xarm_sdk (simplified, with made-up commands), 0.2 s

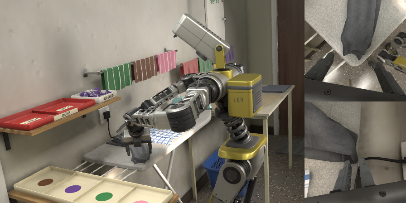R 607 97 917, 57 57 -59, 56 26 79, 17. L 303 342 944, 25 -36 -90, -83 -56 0, 85. Base. Camera -568 1483 1513, 55 -80 -24, -84 -54 -10
right.set_servo_cartesian([606.9, 97.1, 916.8, 126.7, -9.9, 127.9])
right.set_gripper_position(134)
left.set_servo_cartesian([302.5, 342.3, 944.2, -180.0, -26.2, -55.7])
left.set_gripper_position(654)
base.move(0.0, 0.0, 0.0)

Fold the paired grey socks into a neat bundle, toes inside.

right.set_servo_cartesian([596.8, 75.4, 925.8, 126.8, -9.4, 127.8])
right.set_gripper_position(173)
left.set_servo_cartesian([306.1, 338.1, 941.3, -179.8, -25.6, -55.2])
left.set_gripper_position(677)
